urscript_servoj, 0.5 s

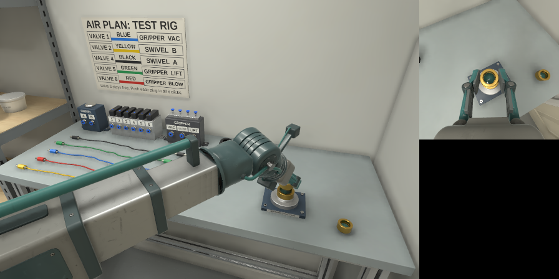R joints 40 92 77 80 13 -47 162, 667 -472 82, 64 -32 -70, -45 -89 -1, 37. Torso joints 593. Camera 109 -435 494, 84 25 -49, 28 -96 -2
servoj([0.7030, 1.5984, 0.077, 0.080, 0.2315, -0.8238, 2.8246])
rq_move(156)
set_torso([0.593])

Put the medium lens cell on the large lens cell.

servoj([0.7039, 1.5864, 0.076, 0.080, 0.2253, -0.8130, 2.8250])
rq_move(182)
